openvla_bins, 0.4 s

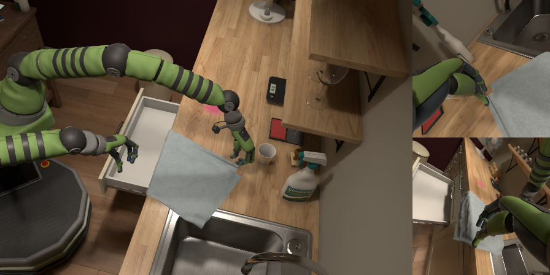R -277 89 1259, 19 68 71, 65 -63 43, 33, tips 15 17 147, 23 64 144, 6 65 144. L 111 77 1381, -17 56 81, -79 -57 23, 15, tips 15 -26 147, 23 -56 144, 6 -56 143. Camera 2098, 10 -61 -79

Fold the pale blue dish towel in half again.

127 134 123 128 128 128 70 128 128 128 128 128 128 128 128 128 128 128 131 130 103 92 51 128 130 128 128 127 128 128 126 128
